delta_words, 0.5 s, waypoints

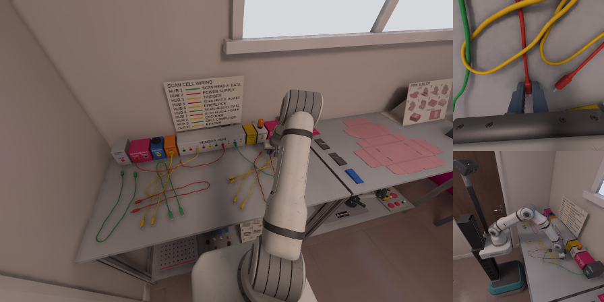R 271 712 720, 0 94 34, -100 0 1, 11. Base. Camera 727, 0 70 72, 100 0 0

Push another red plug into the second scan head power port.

R right 13 up 35 away 17 ccw 3 close 11
